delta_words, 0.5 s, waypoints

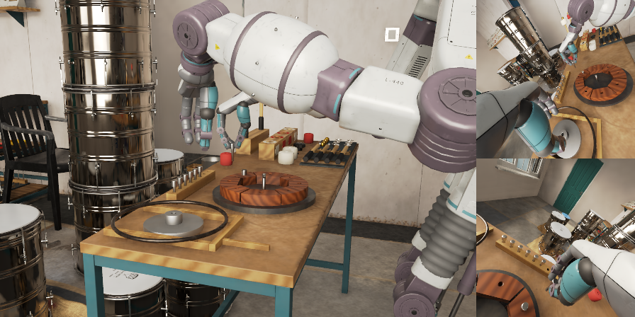R -14 257 1363, -1 100 0, -94 -1 33, 3, tips 21 44 153, 34 70 155, 9 65 154. L -80 175 972, 0 100 1, 33 0 -94, 50, tips 21 -23 153, 29 -93 154, 6 -93 154. Camera 390, 0 22 98, 100 -1 0

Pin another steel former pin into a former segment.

R right 79 down 2 near 24 tipaway 0 close 3t501512496i498491496m500497498 L right 0 tipaway 0 open 1t500500500i500501500m500500500
